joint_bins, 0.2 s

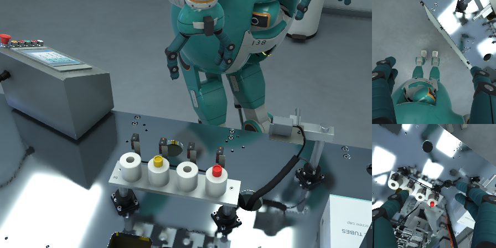R joints 25 136 2 91 -45 94 111, 396 -440 343, 0 1 -100, 21 98 1, 83, tips 0 -54 146, 12 46 147, -12 46 147. L joints 142 35 -70 88 -57 101 0, 366 -63 356, 0 0 -100, 0 -100 0, 126, tips 0 75 145, 12 -74 147, -12 -74 147. Torso joints 421. Camera 1013 -878 898, -61 40 -69, 54 84 1

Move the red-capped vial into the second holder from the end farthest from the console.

93 128 150 107 127 123 136 133 128 132 128 128 122 128 128 122 128 128 128 128 128 128 128 128 255 128 128 128 128 128 128 128 128 128 128
